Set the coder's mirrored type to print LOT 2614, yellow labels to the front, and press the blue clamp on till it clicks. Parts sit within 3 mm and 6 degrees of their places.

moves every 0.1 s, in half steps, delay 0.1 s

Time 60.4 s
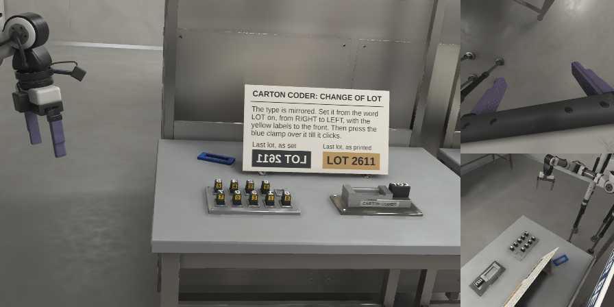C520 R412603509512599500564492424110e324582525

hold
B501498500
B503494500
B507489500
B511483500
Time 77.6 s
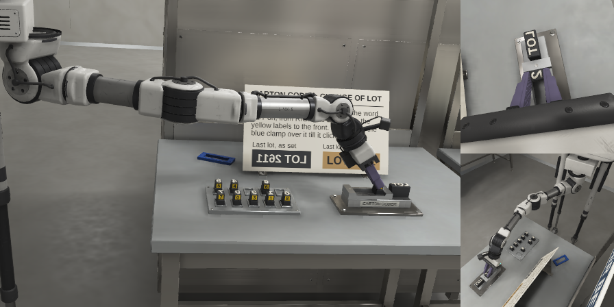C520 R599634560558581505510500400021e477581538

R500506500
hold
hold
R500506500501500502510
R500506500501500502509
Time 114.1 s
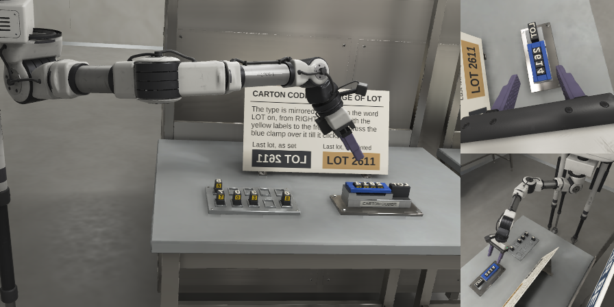C520 R581613559557582506510501400062e466565515

done
